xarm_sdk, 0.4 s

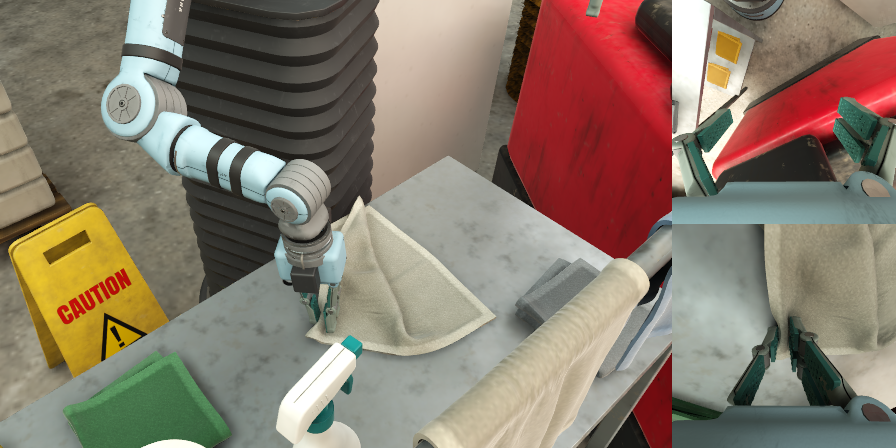R 325 -432 21, 10 3 -99, 96 25 10, 14. L 552 212 263, 0 0 -100, 0 100 0, 120. Camera 569 -896 714, -31 65 -70, 91 42 -1
right.set_servo_cartesian([324.9, -431.9, 20.7, 174.2, 0.0, 104.3])
right.set_gripper_position(98)
left.set_servo_cartesian([552.1, 212.1, 263.2, -180.0, 0.0, -180.0])
left.set_gripper_position(850)

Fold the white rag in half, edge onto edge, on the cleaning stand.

right.set_servo_cartesian([324.2, -429.5, 20.5, 174.2, 0.0, 104.7])
right.set_gripper_position(35)
left.set_servo_cartesian([552.0, 211.9, 263.2, -180.0, 0.0, -180.0])
